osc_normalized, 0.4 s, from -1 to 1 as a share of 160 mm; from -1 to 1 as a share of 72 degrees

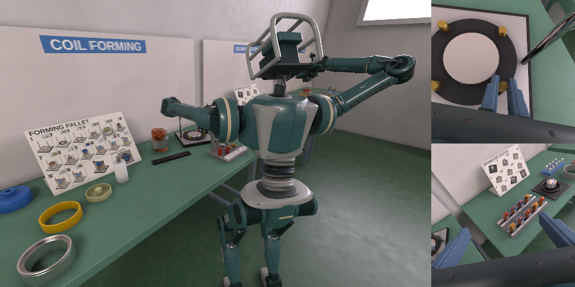R 402 -321 445, 89 0 -47, 1 -100 0, 110. L 596 198 68, 58 2 -82, 3 -100 0, 15. Base. Camera -675 419 599, 88 -21 -43, -23 -97 2

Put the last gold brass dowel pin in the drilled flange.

[0.000, 0.000, 0.000, 0.000, 0.000, 0.000, -1.00, 0.000, -0.001, -0.048, 0.000, 0.000, 0.000, 0.99, 0.000, 0.000, 0.000]
